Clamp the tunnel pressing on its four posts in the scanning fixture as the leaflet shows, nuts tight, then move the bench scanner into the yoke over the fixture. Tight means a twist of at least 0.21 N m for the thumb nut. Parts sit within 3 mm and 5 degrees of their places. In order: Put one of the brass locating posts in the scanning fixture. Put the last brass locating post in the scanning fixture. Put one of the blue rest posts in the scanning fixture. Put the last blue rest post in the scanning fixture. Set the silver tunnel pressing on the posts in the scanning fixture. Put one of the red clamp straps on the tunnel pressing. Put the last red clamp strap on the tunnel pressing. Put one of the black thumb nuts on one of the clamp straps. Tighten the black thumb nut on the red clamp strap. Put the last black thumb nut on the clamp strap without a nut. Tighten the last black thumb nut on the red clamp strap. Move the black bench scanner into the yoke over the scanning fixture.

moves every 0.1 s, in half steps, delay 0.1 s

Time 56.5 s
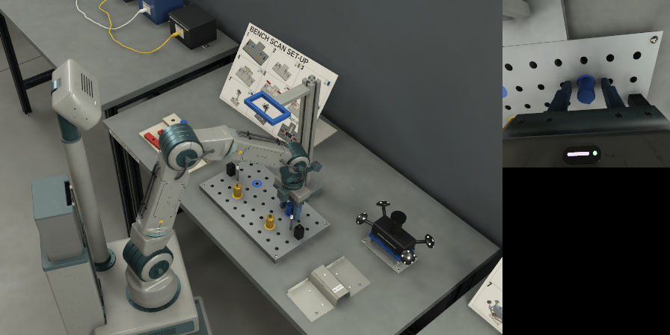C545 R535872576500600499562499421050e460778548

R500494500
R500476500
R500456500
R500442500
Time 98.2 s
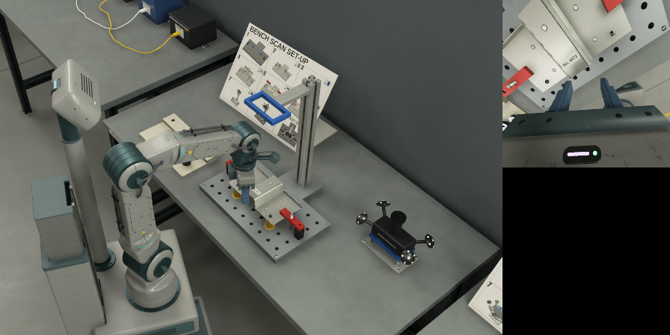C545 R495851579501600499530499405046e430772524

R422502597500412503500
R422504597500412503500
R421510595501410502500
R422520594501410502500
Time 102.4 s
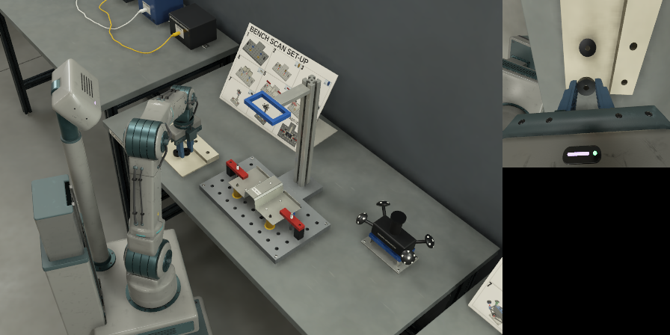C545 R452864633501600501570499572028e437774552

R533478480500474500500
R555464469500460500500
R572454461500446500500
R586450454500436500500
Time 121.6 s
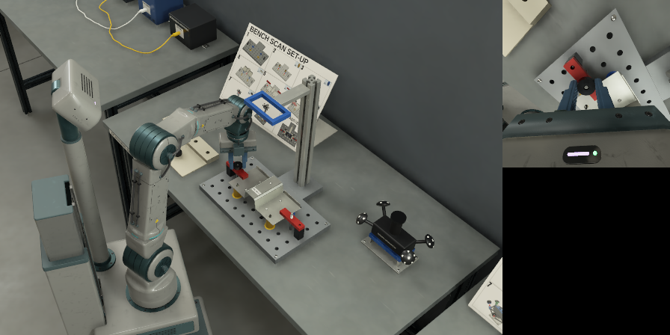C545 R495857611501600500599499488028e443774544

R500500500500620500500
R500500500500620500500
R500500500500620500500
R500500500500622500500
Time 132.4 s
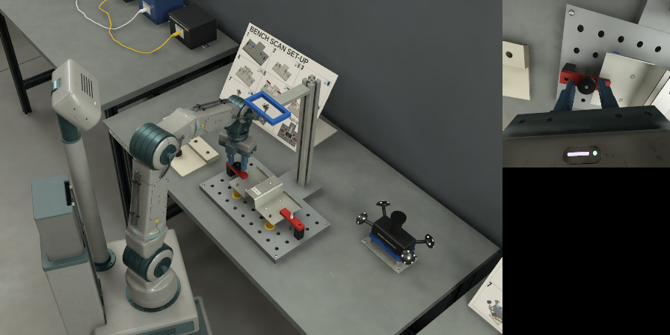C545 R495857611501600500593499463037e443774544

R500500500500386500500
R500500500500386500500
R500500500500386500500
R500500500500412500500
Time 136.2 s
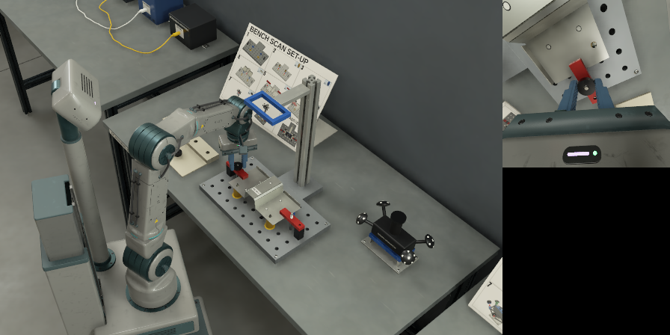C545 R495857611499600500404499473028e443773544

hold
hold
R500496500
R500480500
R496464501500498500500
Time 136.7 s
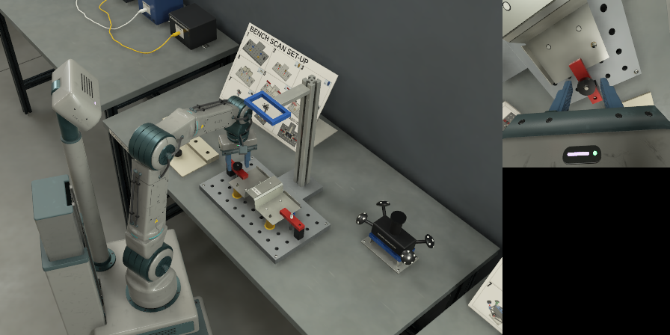C545 R495856611499600500404499473046e442773543

R481466508500484500500
R466478518500468500500
R443490532500446500500
R427498540500430500500
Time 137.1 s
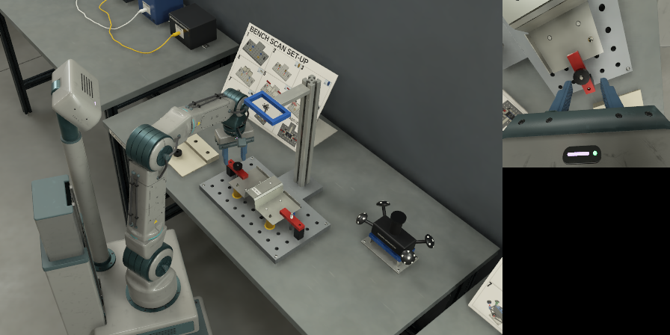C545 R490850613499600500410500457046e440773542

R416508549498418501500
R413514555500412500500
R411524559500410500500
R413530558500410500500
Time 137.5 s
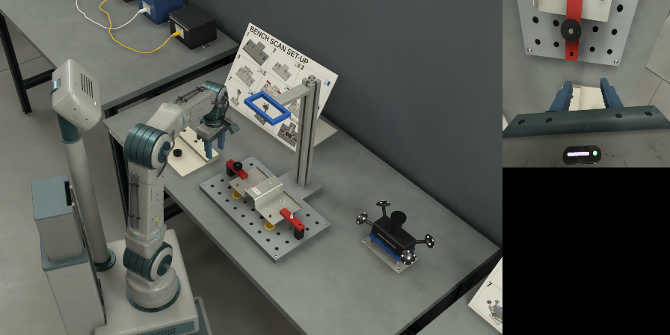C545 R472852624500600500451500413046e439773546

R415536558500410500500
R418534558501412502500e498510544
R423532554501418502500
R430530548500426500500
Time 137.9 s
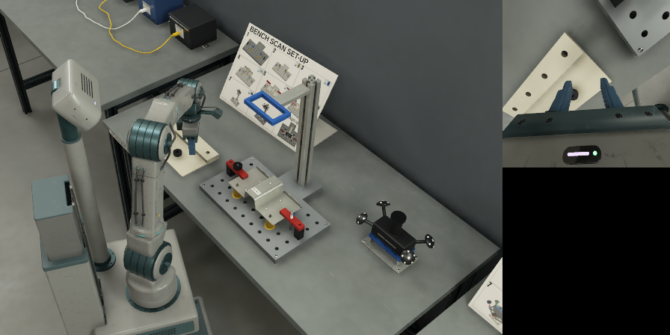C545 R454860636500600499514499401046e439775555

R447524537500442500500
R464516525500460500500
R482508513501480502500
hold
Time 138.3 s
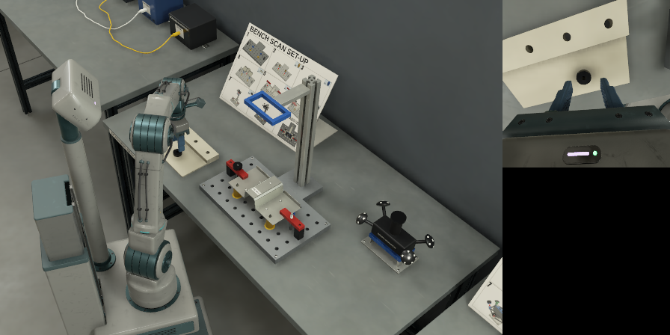C545 R444864643501600499550499414046e440777560

hold
hold
hold
hold
R500506500500478500500
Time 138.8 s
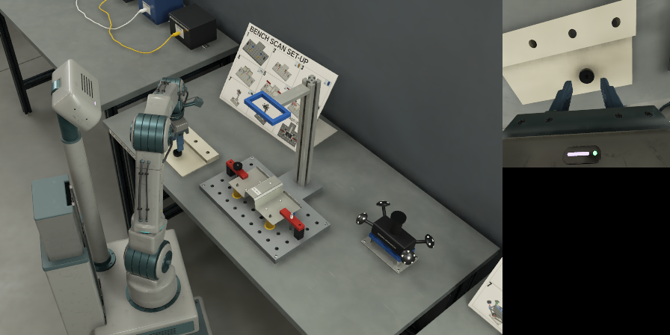C545 R443864643500600500551500414046e440777560

R502514499500458500500
R502532499500462500500
R502546499500476500500
R502544499
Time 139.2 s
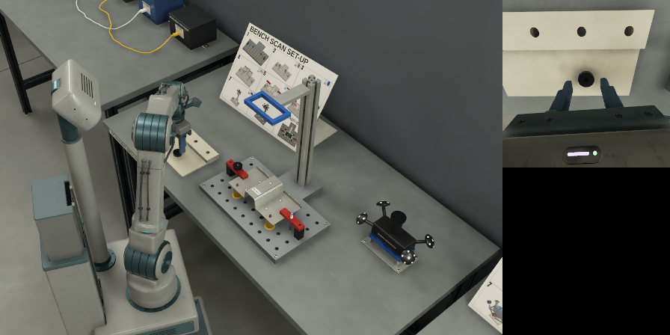C545 R443871643500600500571500429046e441778562

R502532499500496500500
R500516500
hold
hold
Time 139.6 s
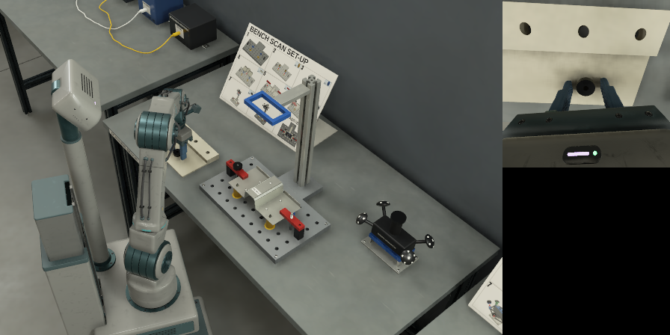C545 R444875643500600499572500430046e442779564

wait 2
R500500500500500500460
R500500500500500500460
R500500500500500500460
R500500500500500500490
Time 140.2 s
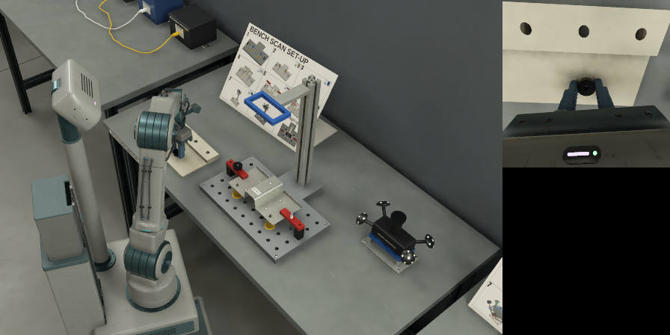C545 R444875643500600499572499430028e442779564

R500498500500500500490
R500488500500500500490
R499474498
R499462498
R500458500
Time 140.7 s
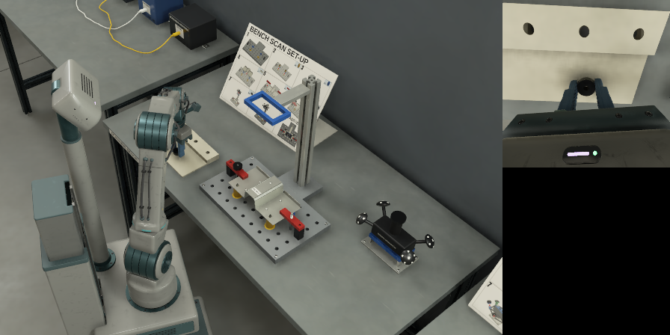C545 R443871643500600499572500430028e441778562

R503462500
R503466500
R500480500
hold
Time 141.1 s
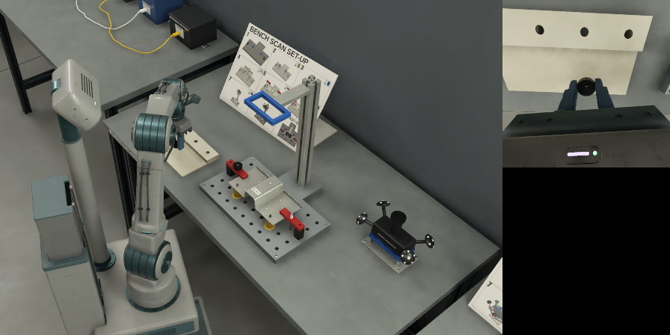C545 R444864643500600500572500430028e440777560

hold
hold
R513492484500492500500
R527484467500482500500
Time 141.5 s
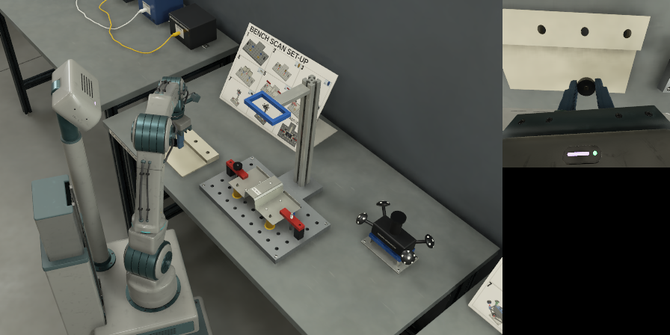C545 R444863642500600499573499432028e440777559

R546474446500470500500
R560468431500460500500
R571462420500452500500
R574460414499448498500
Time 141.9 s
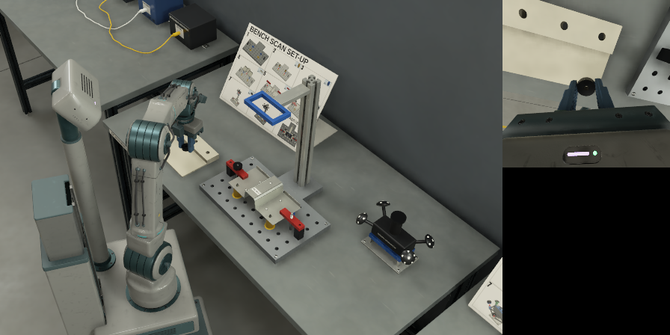C545 R456857629500600500589500455028e438773546

R576462413499448498500
R576468410499448498500
R576478407499448498500
R578486406497446500500
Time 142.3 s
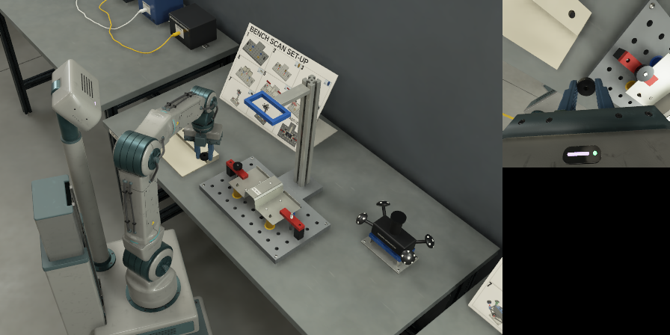C545 R473850610501600500600499492028e433772533

R578494403497446500500
R578498403500448500500
R575500403500448500500
R575500403499448498500
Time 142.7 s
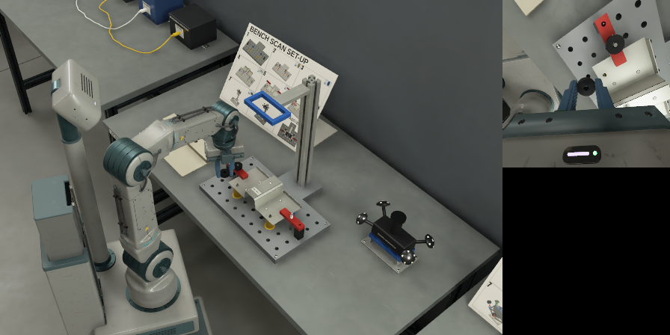C545 R489849589500600501595500530028e429772527

R575498403499448498500
R577498405499446498500
R585500411499446498500
R592502420499446498500
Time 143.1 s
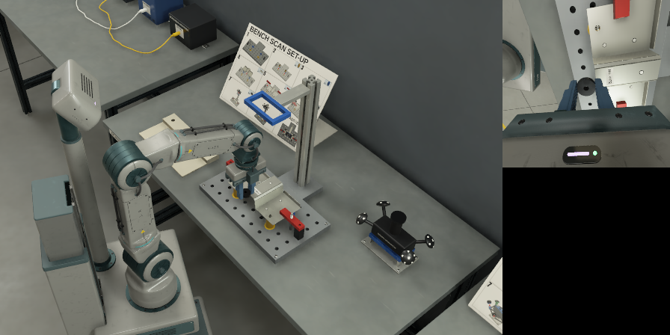C545 R506849569501600501577499564028e431772526

R602502441499446498500
R607502463499446498500
R598502483499454498500
R580502493500466500500
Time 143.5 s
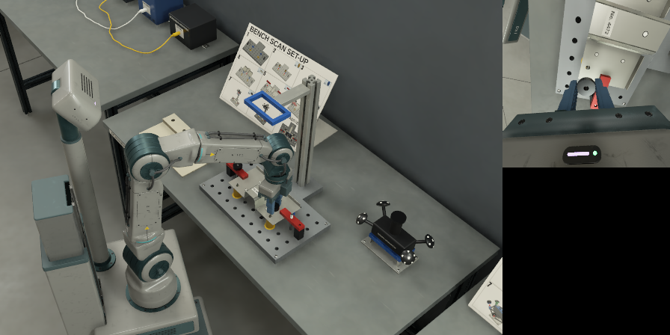C545 R527850560500600501548499588028e444773535

R554508499500478500500
R533516501502486499500
R514512501500492497500
hold
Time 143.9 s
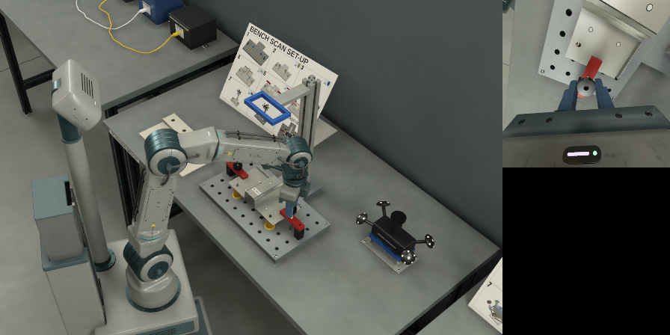C545 R535852559500600501537499593028e451774539

hold
R500498500
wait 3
R501498502
hold
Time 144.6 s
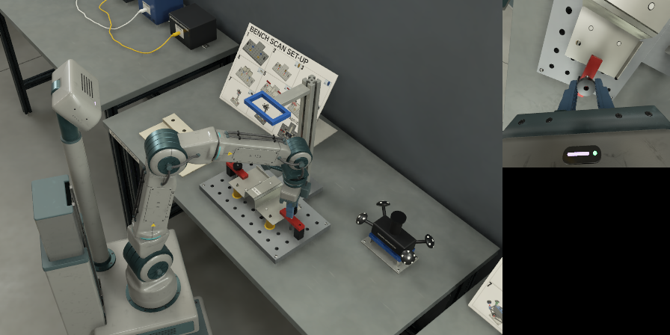C545 R535852560501600501537499593028e451774539

hold
hold
R500504500
R500506500
R500510500
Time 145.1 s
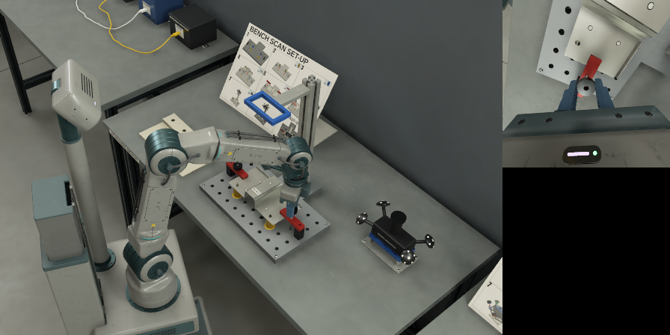C545 R535852560501600501537499593028e451774539

R500512500
R500514500
R499512498
R499508498
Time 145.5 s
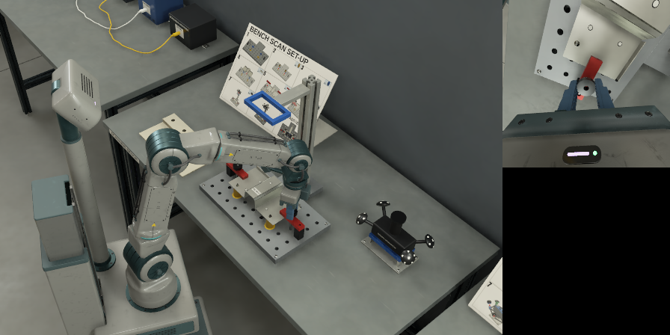C545 R535855560501600501537499593028e452775540

hold
R500500500
hold
R500502500
R500508500
R500512500500508500500
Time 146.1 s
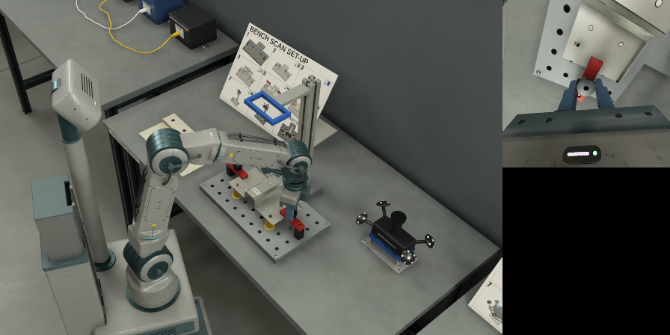C545 R535856560501600501537499593028e452775540

R500508500500546500500
R499504498500588500500
R499504498500610500500
R499504498501614502500e499500511
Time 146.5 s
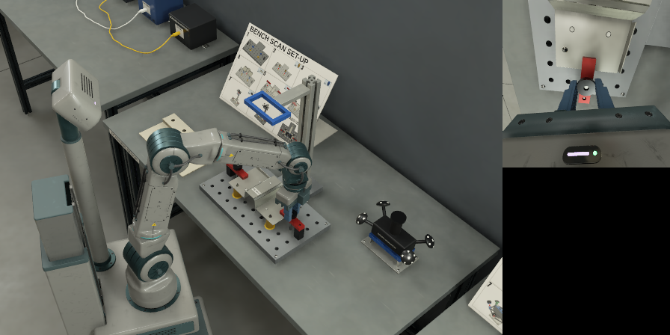C545 R535857560501600500579499562028e452775540

R500504500501614502500
R500504500500614500500
R500504500500614500500
R499504498500614500500
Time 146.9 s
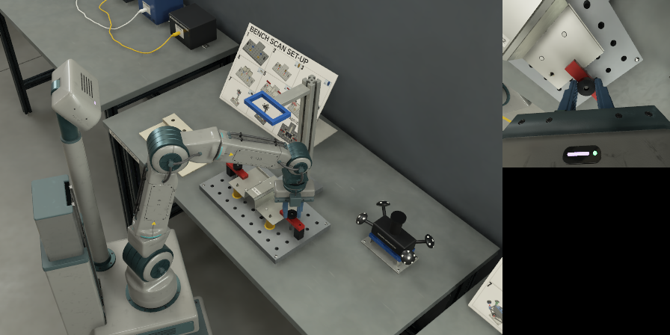C545 R535857560501600500599499484028e452775542

R499504498500616500500
R499504498500616500500
R499504498500614500500
R499504498501614502500
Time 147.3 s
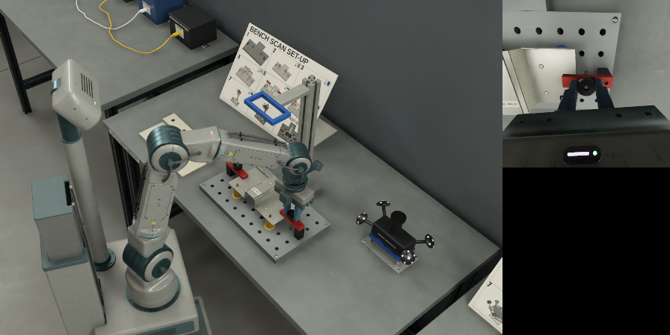C545 R535857560501600499554499416028e452775543

R499504498501614502500
R499504498500614500500e499502514
R499504498501616502500
R499504498501616502500
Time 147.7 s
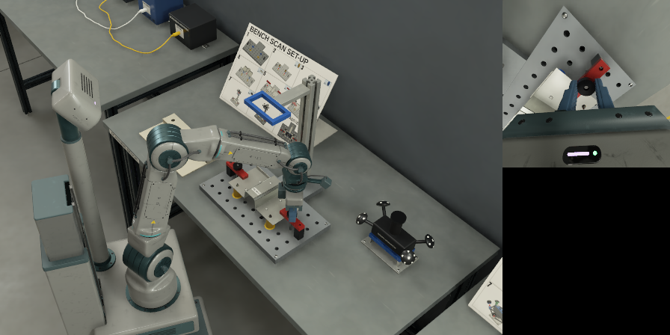C545 R535857560500600499474499403028e452775545

R499504498500614500500
R499504498500614500500
R499504498500614500500
R499504498500614500500
